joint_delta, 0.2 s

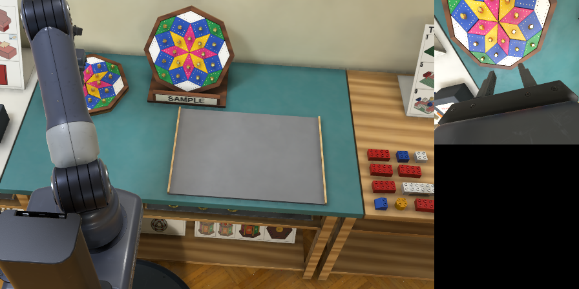R joints -19 53 73 0 54 17, 561 170 123, 0 0 -100, 2 -100 0, 51. Torso joints 530. Base. Camera -560 -291 1296, 61 0 -79, 5 -100 4

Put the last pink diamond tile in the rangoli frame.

R480430586501487519500 B500500500
